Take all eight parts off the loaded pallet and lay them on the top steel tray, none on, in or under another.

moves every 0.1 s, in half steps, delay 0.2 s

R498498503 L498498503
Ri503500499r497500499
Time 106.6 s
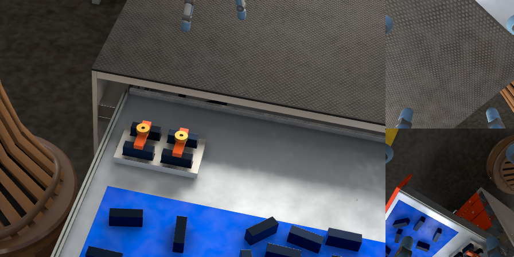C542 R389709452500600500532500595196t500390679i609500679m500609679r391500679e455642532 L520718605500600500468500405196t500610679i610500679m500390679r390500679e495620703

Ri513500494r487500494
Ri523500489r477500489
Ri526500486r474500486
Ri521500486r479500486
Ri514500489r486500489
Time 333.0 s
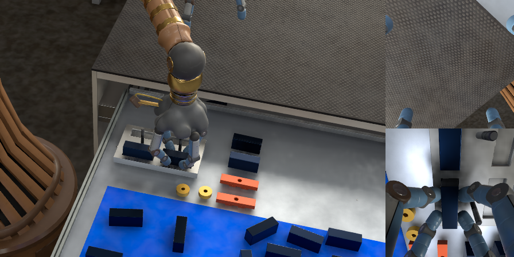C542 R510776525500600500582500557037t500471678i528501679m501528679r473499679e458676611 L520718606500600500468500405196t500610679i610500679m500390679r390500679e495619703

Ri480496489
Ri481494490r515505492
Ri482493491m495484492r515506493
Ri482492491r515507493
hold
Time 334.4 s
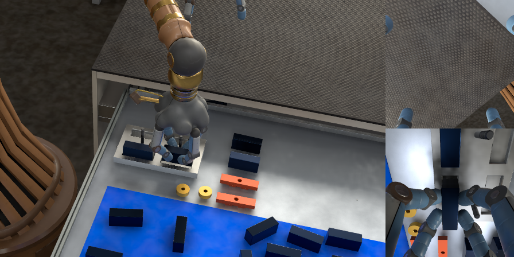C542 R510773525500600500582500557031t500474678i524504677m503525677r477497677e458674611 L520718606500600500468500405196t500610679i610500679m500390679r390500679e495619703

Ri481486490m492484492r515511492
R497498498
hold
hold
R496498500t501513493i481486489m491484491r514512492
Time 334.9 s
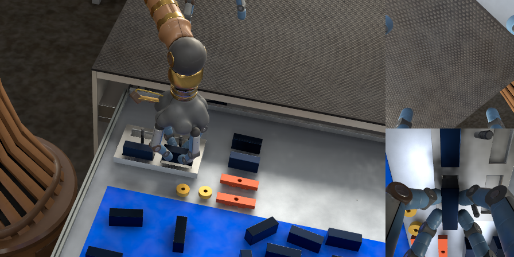C542 R510773525500600500582500557031t500474678i524503678m503525677r477497677e458674611 L520718606500600500468500405196t500610679i610500679m500390679r390500679e495619703

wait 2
Rt501513493m490484491r514513492
hold
R497496498
R497490501
R497478498
R493468493
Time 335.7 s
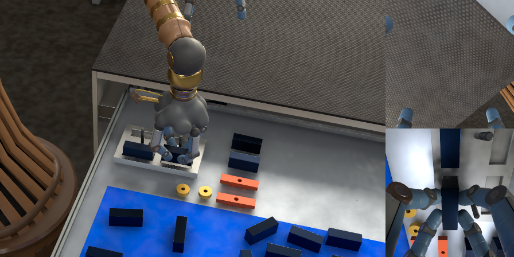C542 R510773525500600500582500557031t500474678i524503678m503525677r477497677e458674611 L520718606500600500468500405196t500610679i610500679m500390679r390500679e495619703

R484468483t501513493m489484492r515514492
R476476471e506498483
R468484460e507506476
R466494456t501513493m488483491
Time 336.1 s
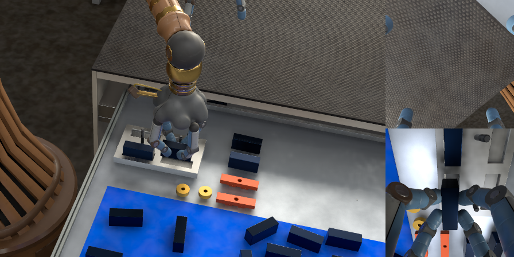C542 R509768524500600500583500556031t500474678i524503678m503525677r477497677e458671612 L520718606500600500468500405196t500610679i610500679m500390679r390500679e495619703

R467498459
R467502459
R470514465t501513493
R476530471t501513493m488483491
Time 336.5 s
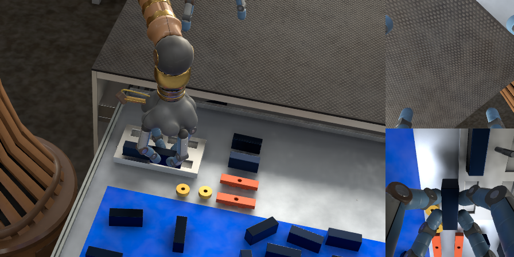C542 R502766515500600500583500556031t500474678i524503678m502525677r477497677e459671607 L520718606500600500468500405196t500610679i610500679m500390679r390500679e495619703

R484538481t501513493m487483491
R492538490t501513492r515514491
R496532495t501513492
R497522501t501513493
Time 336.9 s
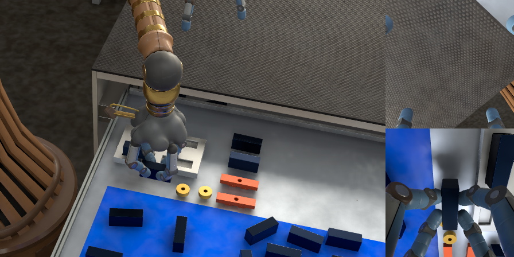C542 R498771509500600500583500556031t500474678i524503678m502525677r477497677e460674602 L520718606500600500468500405196t500610679i610500679m500390679r390500679e495619703

R497510501t501513493
Rt501513493m487483490
Rt501513493
Rt501513493
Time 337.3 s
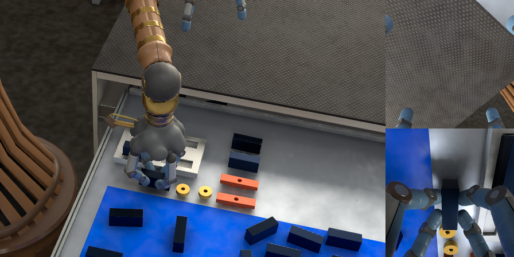C542 R498778508500600500582500557031t500474677i524503678m502525677r477497677e460677601 L520718606500600500468500405196t500610679i610500679m500390679r390500679e495619703

Rt501513493
Rt502513493
Rt502513493
Rt502513493
R498496499t502513493
Rt502513493
Rt502513493
Rt502513493
Rt502513493
R496500500t502513493
R496502500t502513493
R496502500t502513493
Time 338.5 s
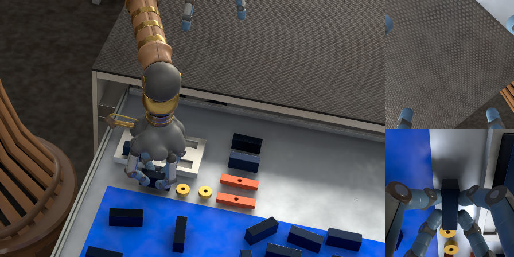C542 R498777508500600500582500557031t500474677i524503677m502525677r477497677e460677601 L520718606500600500468500405196t500610679i610500679m500390679r390500679e495619703

R497502501t502513493
R498502499t502513493
R497502498t502513493
R497502498t502513493
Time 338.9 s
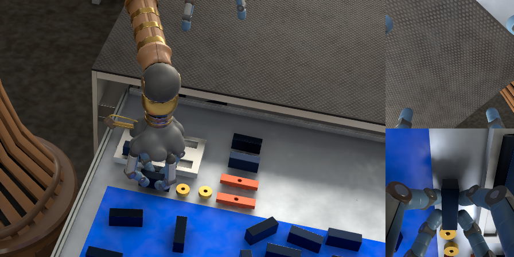C542 R497778508500600500583500557031t500474677i524503677m502525677r477497677e460678601 L520718606500600500468500405196t500610679i610500679m500390679r390500679e495619703

R497502498t502513493
R496502500t502513493
R496504500t502513493
R497504501t502513493
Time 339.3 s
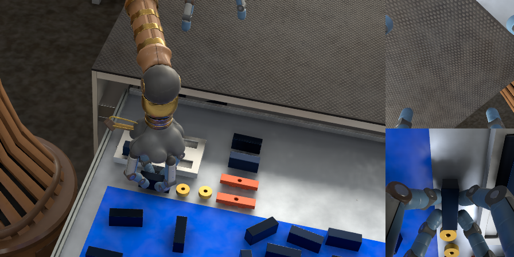C542 R497779508500600500582500557031t500474677i524503677m502525677r477497677e460678601 L520718606500600500468500405196t500610679i610500679m500390679r390500679e495619703

R498498499t502514493
Rt502514493
Rt502514493
R496498500t502514493
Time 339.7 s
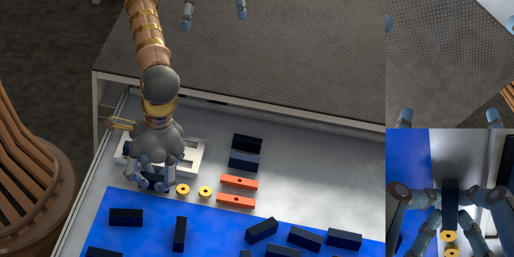C542 R497779508500600500582500557031t500474677i524503677m502525677r477497677e460678601 L520718606500600500468500405196t500610679i610500679m500390679r390500679e495619703

Rt502514493
Rt502514493
Rt502514493
Rt501508496i489496495m492490495r509508496
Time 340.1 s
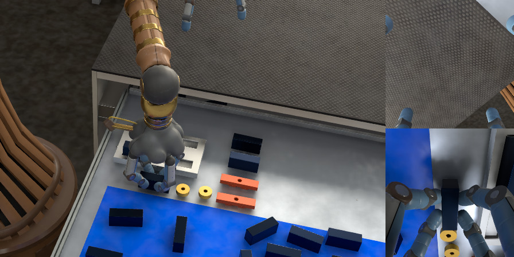C542 R497779508500600500582500557031t500474677i524503677m502525677r477497677e460678601 L520718606500600500468500405196t500610679i610500679m500390679r390500679e495619703

Rt500501499i498498499m499498499r502501499
Rt500499500i501500500m500501500r499500500
R498500499t500498500i501499500m500501500r498500500
Rt500498500i502499500m499502500r498501500
Rt500498500i502498500m499503500r497501500
Rt500493500i509497500m498507500r492503500
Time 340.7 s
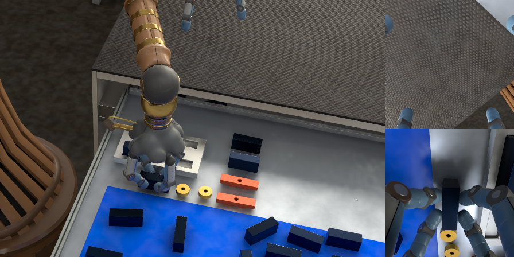C542 R497779508500600500582500557035t500472678i526505678m503527677r475496677e460678601 L520718606500600500468500405196t500610679i610500679m500390679r390500679e495619703

Rt500493500i511496500m498509501r490503501
Rt500495501i509496501m498506502r492503502
Ri504498501
Ri500499501
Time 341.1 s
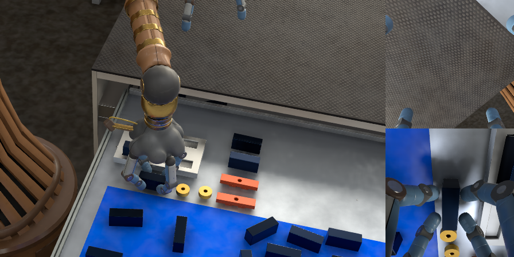C542 R497779508500600500583500557049t500465678i534501678m501534678r467499677e460679601 L520718606500600500468500405196t500610679i610500679m500390679r390500679e495619703

hold
Ri499500500
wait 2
R497490501
R497480501
R498468499
R497456498
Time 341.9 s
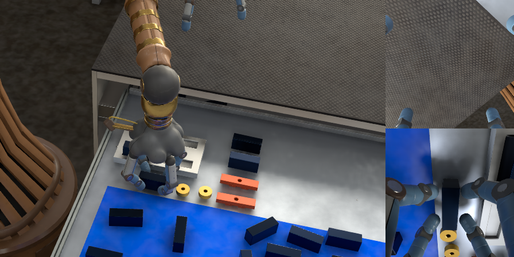C542 R497779508500600500583500557052t500465679i536500679m500536679r464500679e460678601 L520718606500600500468500405196t500610679i610500679m500390679r390500679e495619703

R495444504
R493440512
R484452530
R475468548
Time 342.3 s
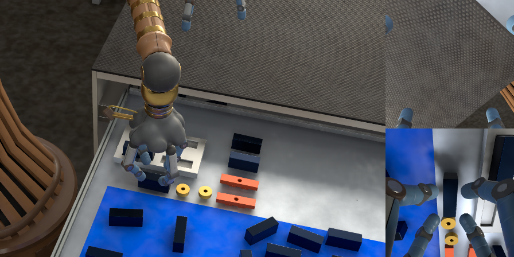C542 R497771508500600500582500557052t500465679i536500679m500536679r464500679e460673603 L520718606500600500468500405196t500610679i610500679m500390679r390500679e495619703

R470484557
R471492559
R471498559
R472504553
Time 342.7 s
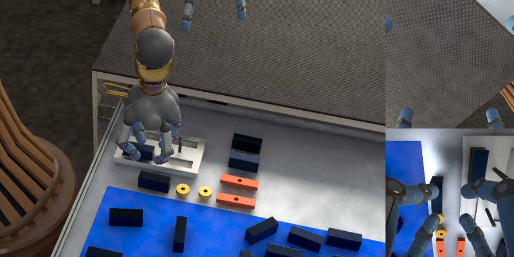C542 R493762517501600500583500556052t500465679i536500679m500536679r464500679e458667613 L520718606500600500468500405196t500610679i610500679m500390679r390500679e495619703

R478520536
R487534518
R494532506
R497520501
